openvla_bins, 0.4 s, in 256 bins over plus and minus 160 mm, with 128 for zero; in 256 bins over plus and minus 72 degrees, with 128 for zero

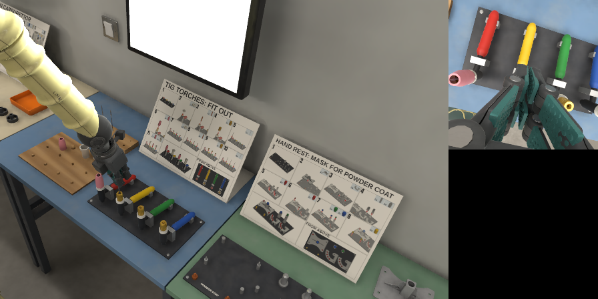R -310 84 1178, 8 57 82, 81 43 -39, 2. Base. Camera 1026, 10 -76 -64

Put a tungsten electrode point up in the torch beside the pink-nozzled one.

128 130 129 128 128 128 0 128 128 128
